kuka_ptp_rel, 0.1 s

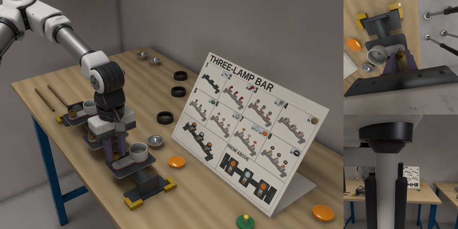R joints -49 107 95 135 81 74 6, 560 -108 101, -1 0 -100, -100 1 1, 26. Torso joints 683. Base. Camera 233 -810 711, 50 68 -54, 80 -59 -1

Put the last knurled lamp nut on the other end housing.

PTP_REL {A1 -0.29, A2 -0.31, A3 -0.03, A4 0.12, A5 0.27, A6 -0.49, A7 0.09}
GRIP(0.5)
